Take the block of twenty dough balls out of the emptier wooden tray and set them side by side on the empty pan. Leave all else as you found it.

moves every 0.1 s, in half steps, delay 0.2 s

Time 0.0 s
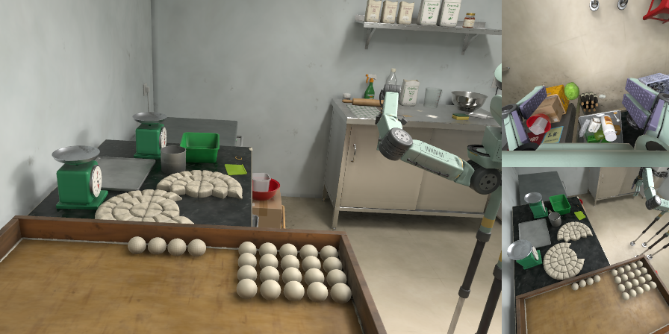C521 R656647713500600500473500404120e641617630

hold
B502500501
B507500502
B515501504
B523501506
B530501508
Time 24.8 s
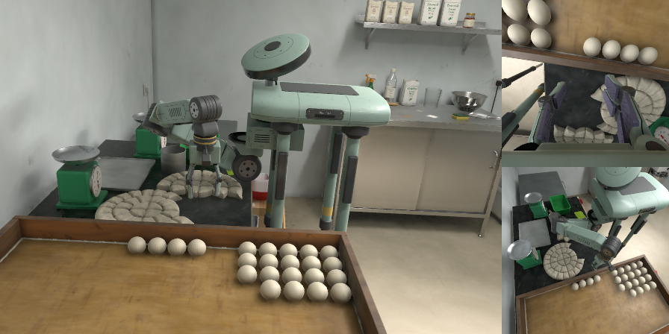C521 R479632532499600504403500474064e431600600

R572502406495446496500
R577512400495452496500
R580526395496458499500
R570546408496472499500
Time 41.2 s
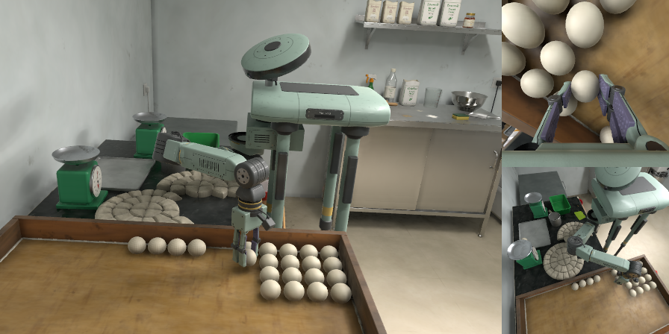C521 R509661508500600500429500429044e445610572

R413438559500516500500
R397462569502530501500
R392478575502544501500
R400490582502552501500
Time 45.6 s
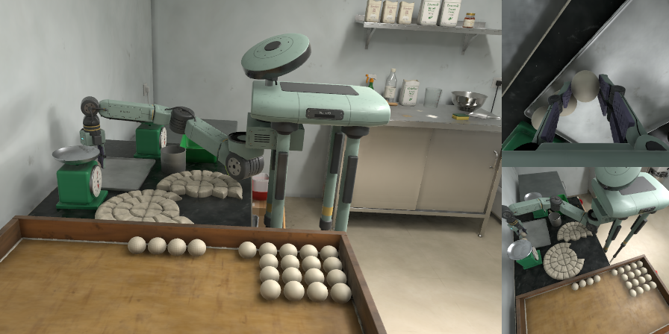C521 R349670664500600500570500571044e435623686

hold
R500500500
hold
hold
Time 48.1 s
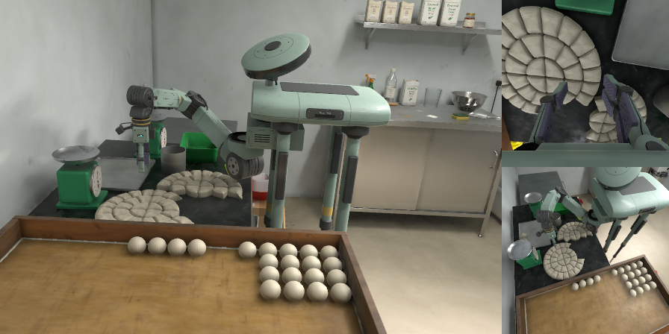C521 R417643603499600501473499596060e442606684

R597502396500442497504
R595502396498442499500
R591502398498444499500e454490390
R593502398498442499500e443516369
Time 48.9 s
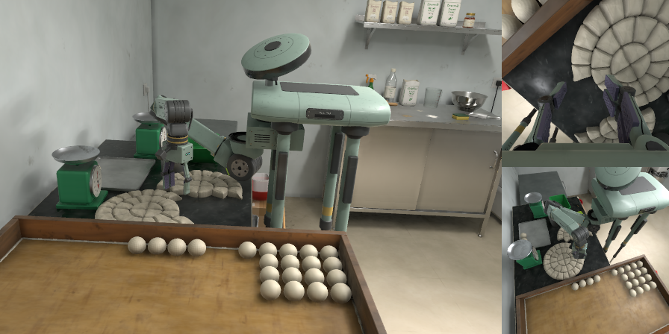C521 R455643561500600501411499547064e424603638

R589502400498442499500
R590500395497444498500
R590500393497444498500
R588498391498444499500
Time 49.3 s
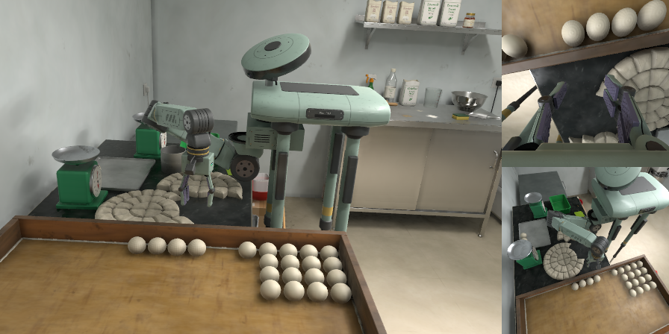C521 R474644540500600501400500507064e427601610

R588496389497444500500
R588498389497444500500
R587500390497444500500
R587502390497448498500
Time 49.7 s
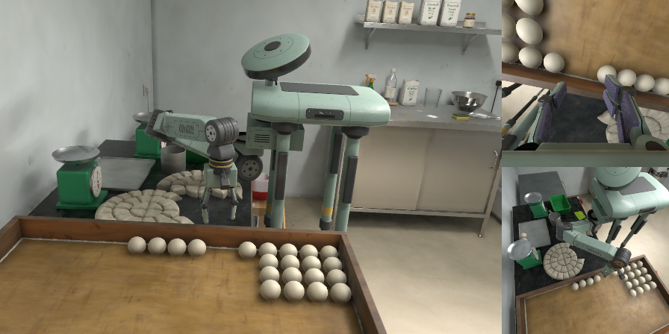C521 R492643517500600501405500467064e440603582

R584504393497454498500
R582512396497462500500
R577522403497474500500
R563528420497486500500
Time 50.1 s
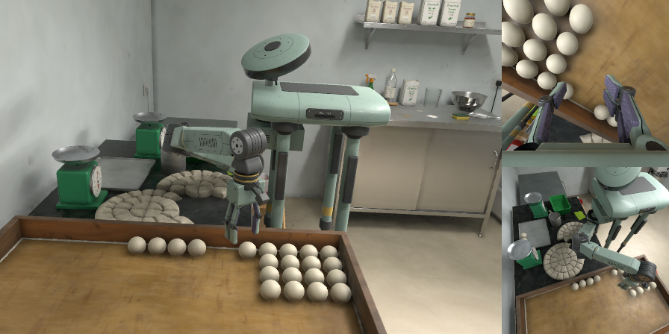C521 R510643494500600501423501436064e461607561

R547530438
R529530460
R516526477
R506520489
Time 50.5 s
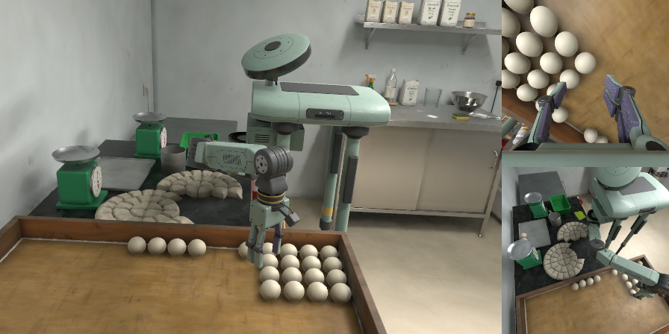C521 R522649479500600502430501429064e476611552

R501514496
hold
hold
hold
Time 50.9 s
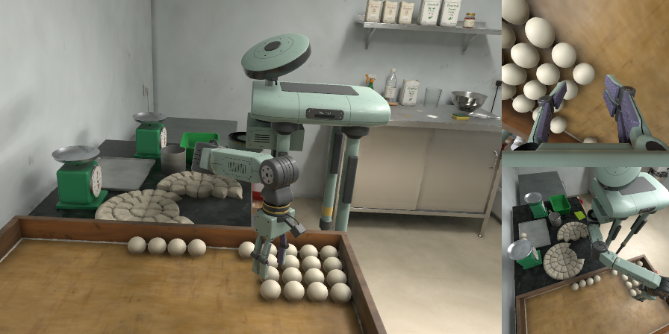C521 R524652477500600501429500429064e477613551

R500532503
R503562505
R503572502
R504564501
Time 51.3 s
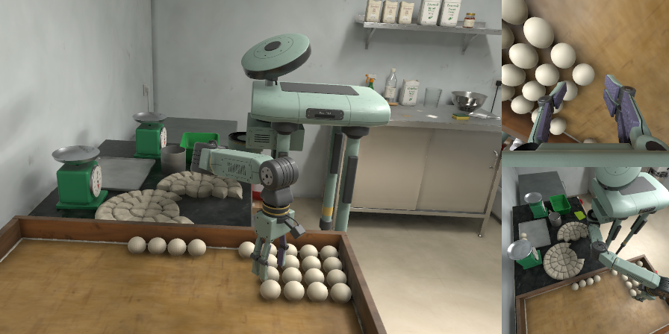C521 R524656478500600500429500429064e474615551

R502546501
R500532500500500500480
R500516500
R500506500
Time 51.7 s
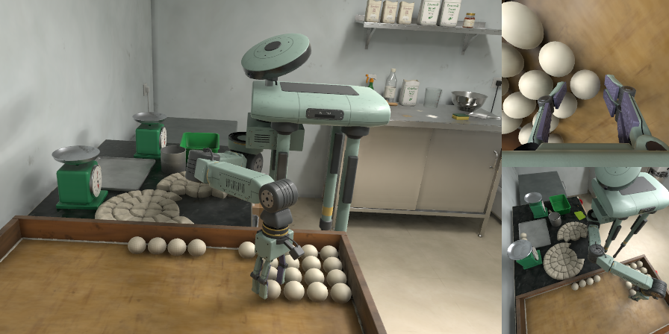C521 R524668478500600500429500429064e472620550

hold
hold
hold
hold
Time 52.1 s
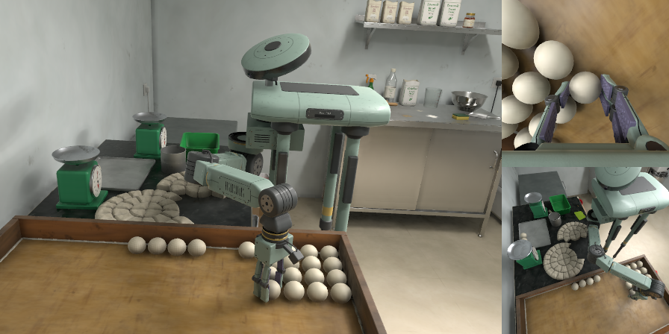C521 R524670478500600500429500429049e472620550

hold
R500500500500500500497
hold
R500500500500500500496
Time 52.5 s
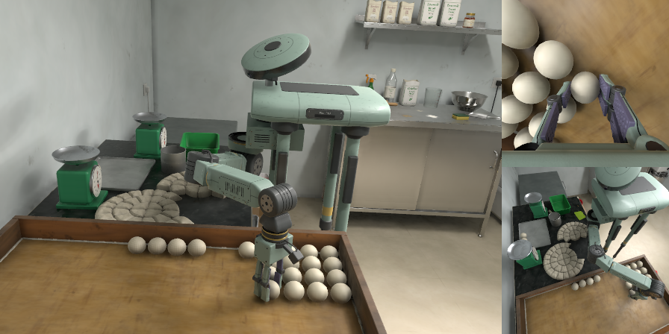C521 R524670478500600500429500429045e472620550

R500500500500500500490
R500500500500500500514
hold
hold
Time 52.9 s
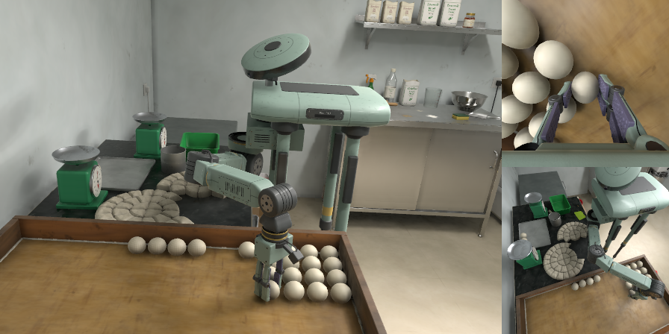C521 R524670478500600500429500429042e472620550

R500500500500500500495
hold
hold
hold
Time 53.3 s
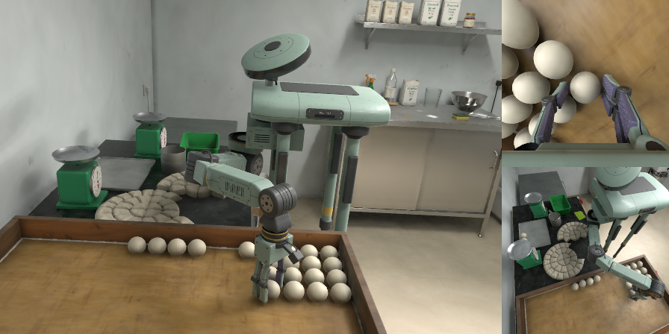C521 R524670478500600500429500429053e472620550

hold
hold
hold
hold
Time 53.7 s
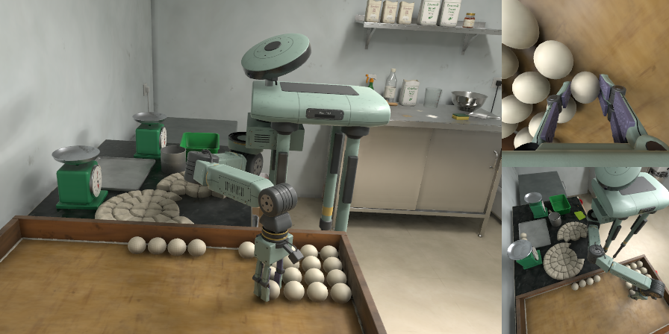C521 R524670478500600500429500429045e472620550

hold
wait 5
R499470502
R495436506
R486404517
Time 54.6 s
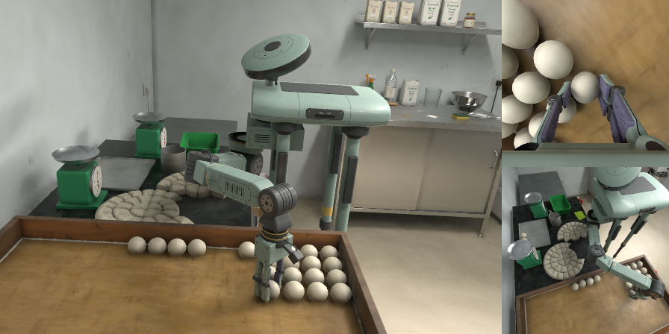C521 R524669478500600500429500429044e472619550

R474394530
R448408553500506500500
R426434577500512500500
R410462595500524500500e391478574
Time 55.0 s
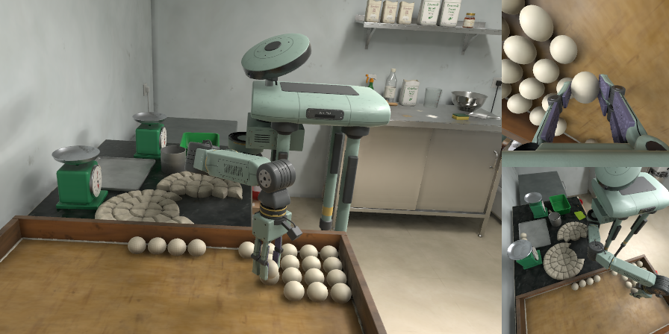C521 R521650482500600500429500429044e468610556

R408484601501534498500e392486583
R405496604503546500500
R404498605503552500500
R404500608503554500500
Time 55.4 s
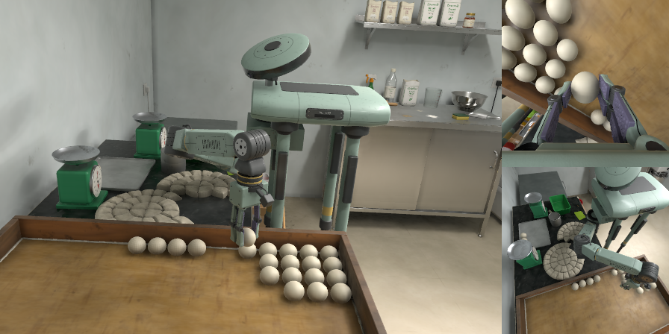C521 R503643502500600499417499444044e446605574

R404504608503556500500
R407502605503556500500
R409502606503556500500
R408502611503556500500
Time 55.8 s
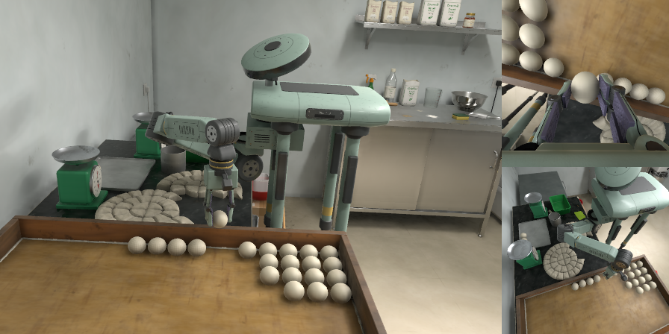C521 R484643524500600499402499480044e430602599

R412502609501554498500e465510635
R414502606501554498500
R413502607503556500500
R416502607503556500500
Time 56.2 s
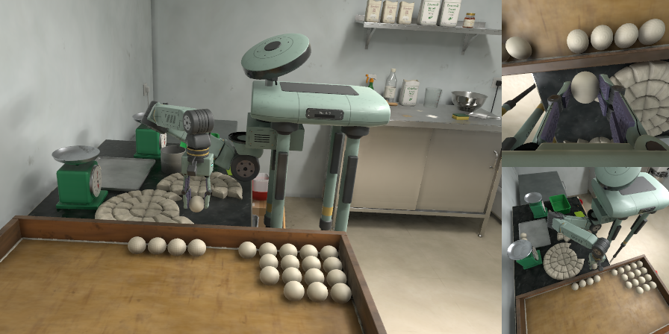C521 R465643547500600499402500519044e423603629

R412500609503556500500
R409500606503556500500
R407498605503556500500
R409496606500554500500e536526613
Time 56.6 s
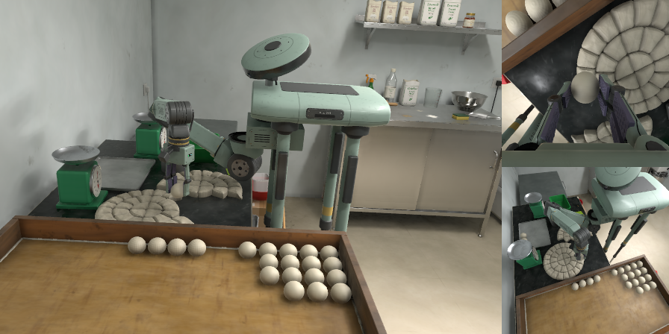C521 R448643569500600499417500555044e426606657

R410496607500554500500
R409500606503556500500
R409504606503556500500
R408504603502556501500
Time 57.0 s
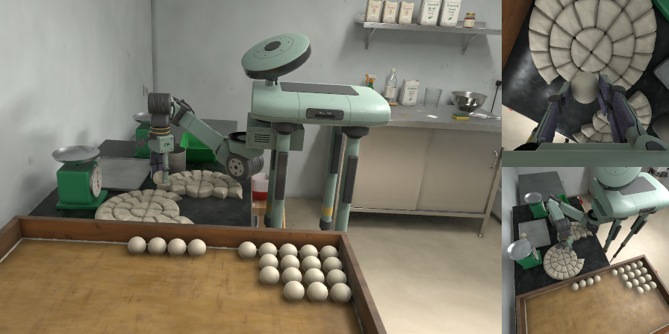C521 R429643591500600499444501583044e435611679

R406502606502556501500e563488565
R404500605502554501500e560478550
R404500605502554501500
R403502604502556501500
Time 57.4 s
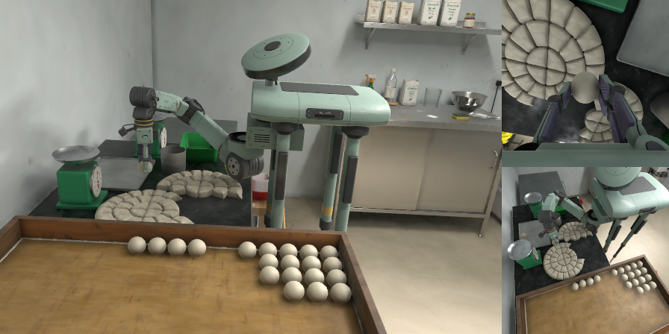C521 R410643613501600500481500598044e447610692

R404502600502554501500
R399500602500556503500
R401500600500556503500
R401498603502556501500
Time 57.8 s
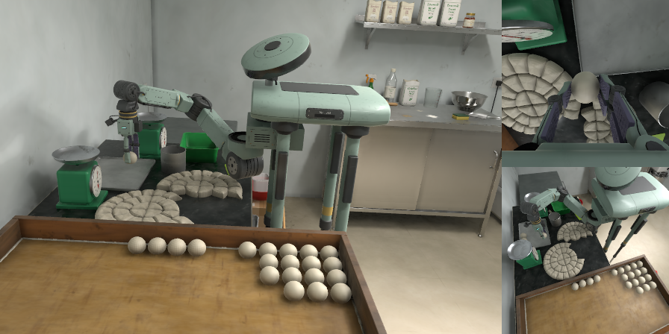C521 R391643634501600500519500598044e451610696

R401498603502554501500
R404502595502546501500
R407508592502540501500
R414520583502528504500
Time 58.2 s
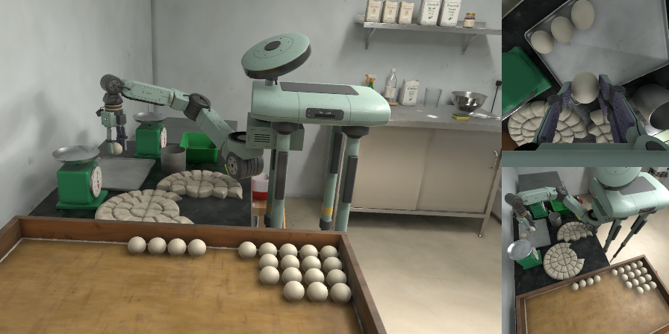C521 R371643655501600499555500583044e447610692

R425532573502518504500
R435546566
R447558555502504501500
R464566536
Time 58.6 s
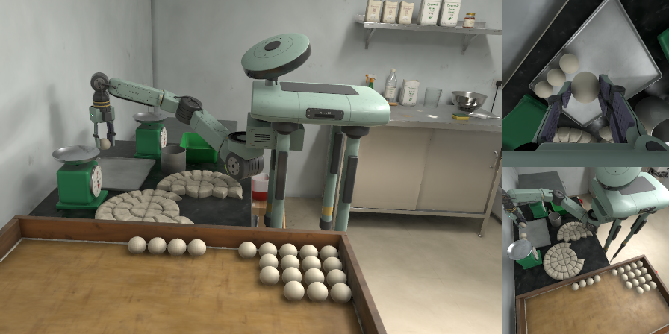C521 R355647672501600499569500572044e439614686

R478570518
R489566504
R494558498
R498550496
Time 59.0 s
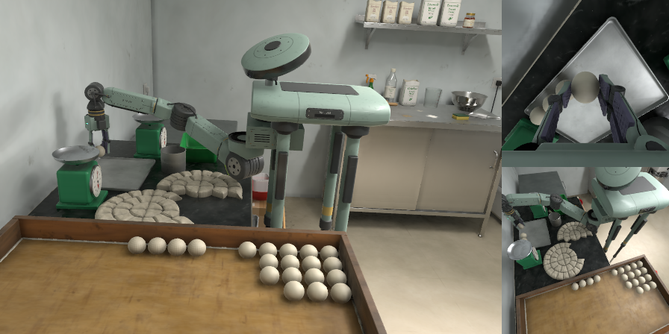C521 R348660679501600499570500572044e436620686

R498540496
R500530497
R498520499500500500516
R498510499
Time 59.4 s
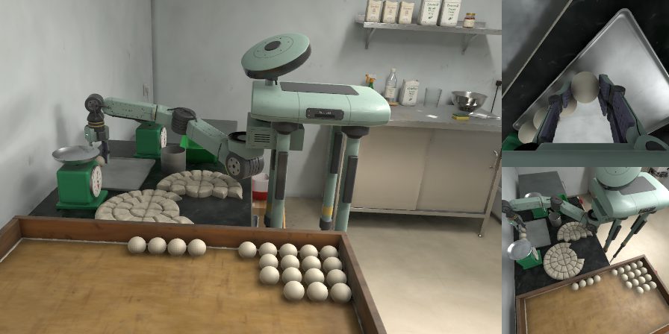C521 R348670678500600500570500572044e436624688

R498504499
R500502500
hold
hold
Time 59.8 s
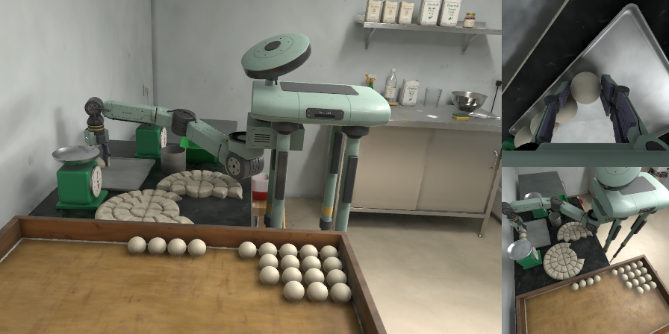C521 R348672678500600500570500572060e436625688

hold
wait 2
R500462500
R502424497
R519394482
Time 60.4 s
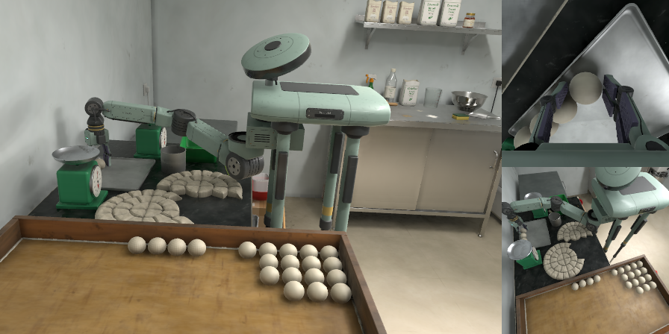C521 R348670678501600500570500572060e436624688

R543392462500498500500
R564410441500492500500
R581430424500484500500
R592456412500472500500e547478534
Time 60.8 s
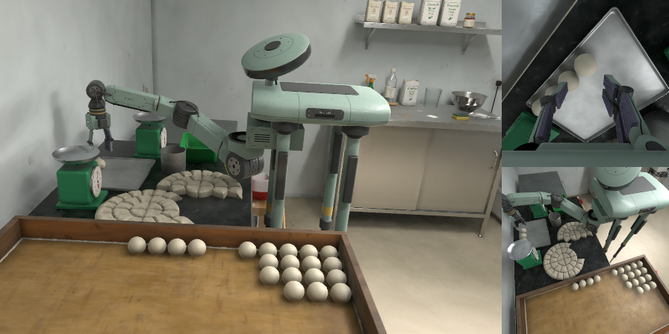C521 R355649671500600500568500573060e440613688

R597476406498460499500e539488531
R601494404500450497500e533498529
R601500404500446497500e521504522
R601502401500442497500e513506516
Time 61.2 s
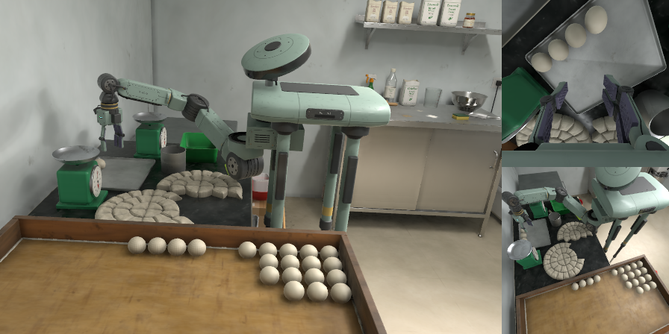C521 R374643652499600501547500588060e449609694

R597498403498442496500
R598498402498442496500
R602498403497442498500
R602500403498444499500
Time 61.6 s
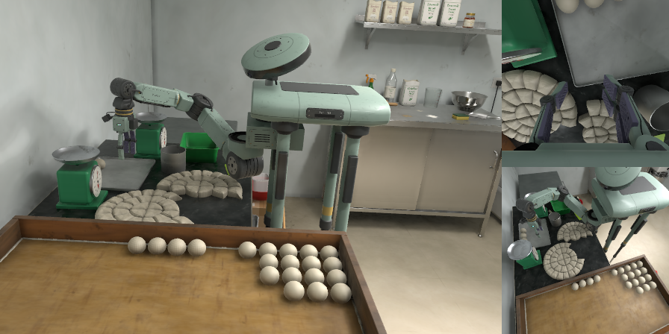C521 R394643632499600501509499600060e451610696

R602502403500442497500
R596502400500442497500
R595500396498442496500
R596500398497444498500
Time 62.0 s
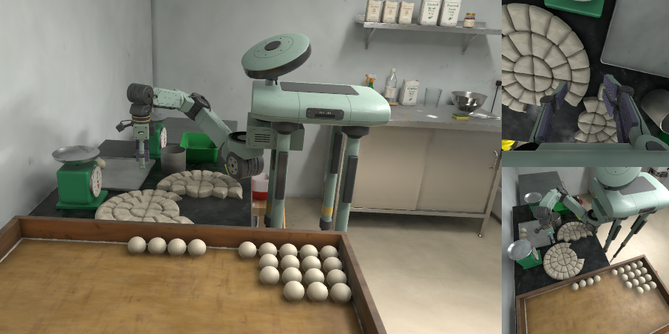C521 R415643611499600501468499595060e446608691

R599500397497442498504
R599502400498442499500e446490417
R599502400500442497500
R598504402500444497500
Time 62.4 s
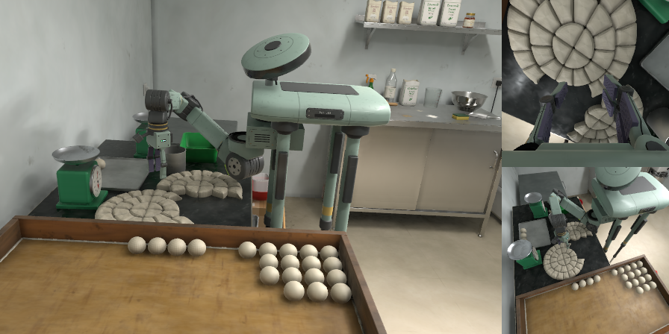C521 R434642590499600500433499574065e436605677

R596506400498444499500
R595504399498444499500e451504365
R597502396497442498500e455516347
R599500397498442496500e475506348
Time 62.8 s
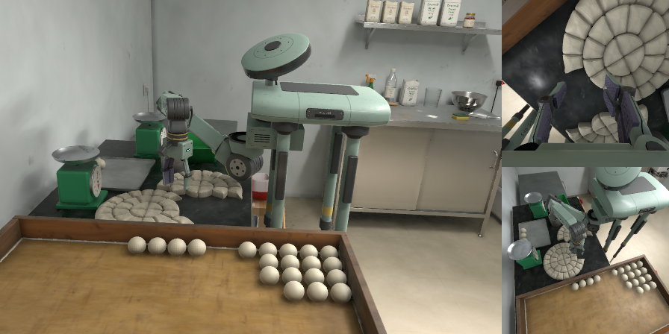C521 R454643570499600501409499542064e427602653

R598498402498444499500e497496352
R598498402498442499500e502516339
R598500399498442499500e515520339
R598502399498442499500e535512349
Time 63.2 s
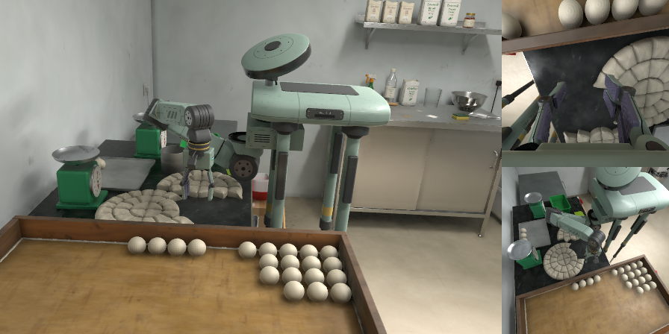C521 R474643549499600501400499503064e424603620

R599500397498444499500
R595500396498444499500
R590502395498444499500
R591502394496446499500
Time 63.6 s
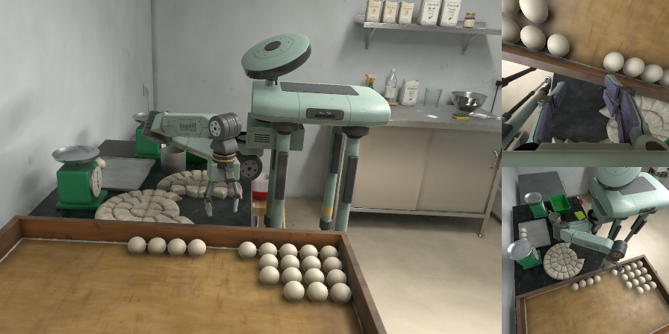C521 R493643528500600502407500463064e433605590

R590502395496452499500
R584508403497464500500
R578518411498476499500
R568526424498486499500
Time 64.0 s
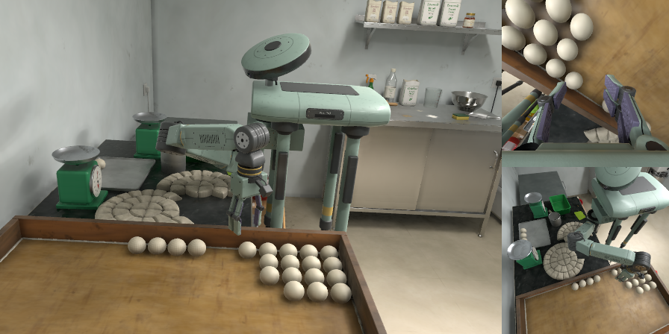C521 R511643507500600501425500434064e451606568

R553532440496494499500
R534532460
R519528476
R507520488
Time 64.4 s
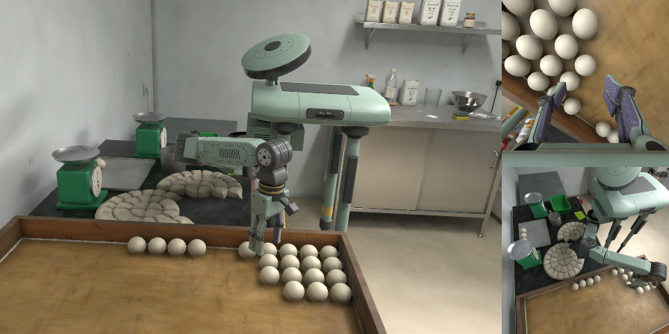C521 R523649494500600501429500429064e463610558

R504512495
R501506498
R500502500500500500500
hold
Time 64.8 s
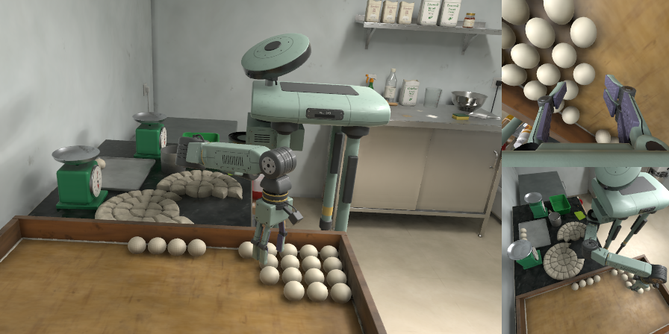C521 R524652493500600500429500430064e464611557

hold
R499532502
R498564503
R498576503
R502564501
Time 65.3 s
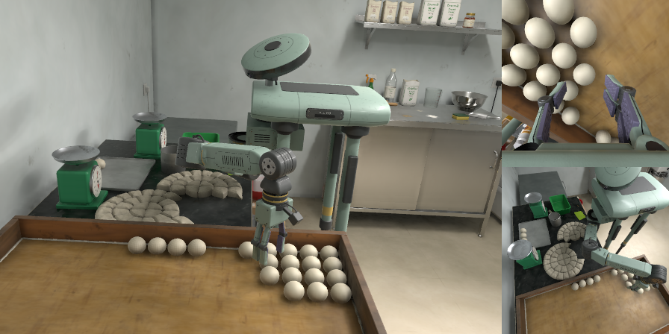C521 R524656493500600500429500429064e462614557

R502546501
R500532500500500500479
R498516499
hold
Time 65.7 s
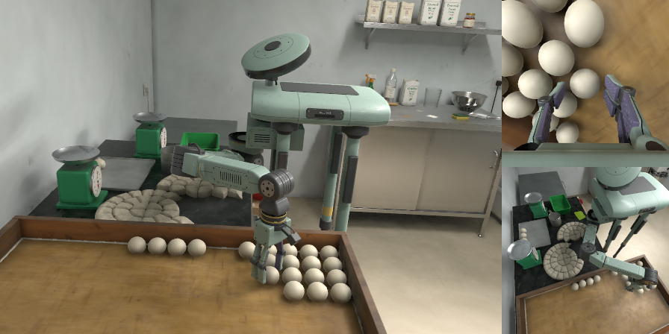C521 R524669493500600500429500430064e460619556

hold
R500500500
hold
hold
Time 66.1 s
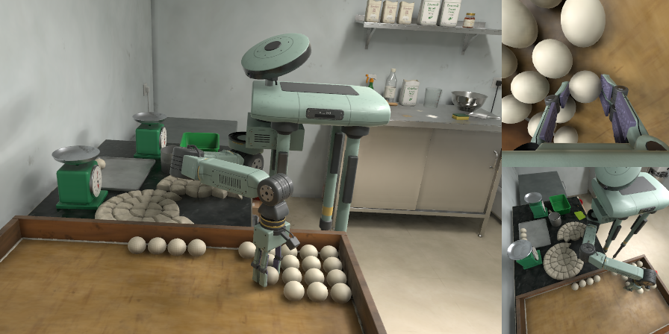C521 R524670493500600500429500429049e460619556

hold
hold
hold
hold
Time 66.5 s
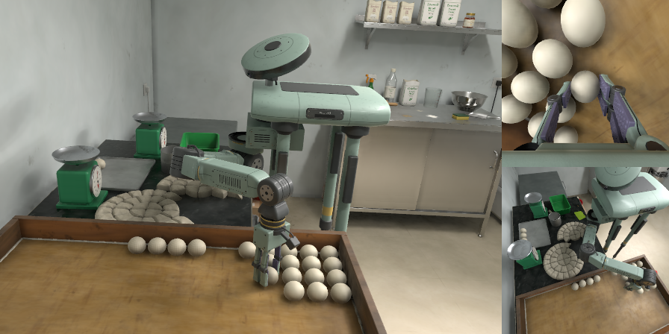C521 R524670493500600500429500429044e460619556

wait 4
R501470498
R497436500
R486404512
R466398527
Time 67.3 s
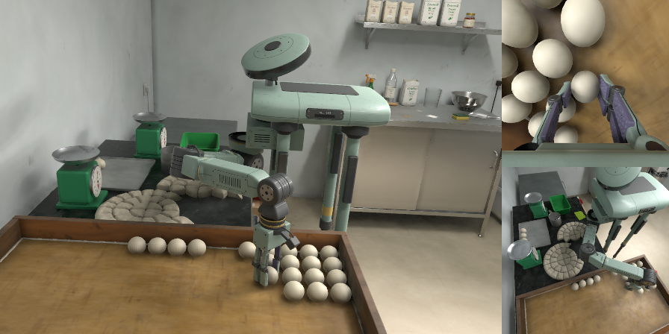C521 R524666493500600500429500429044e461616557

R440410547500506500500e457464545
R420434566500512500500
R398464580500524500500
R392484585502534501500
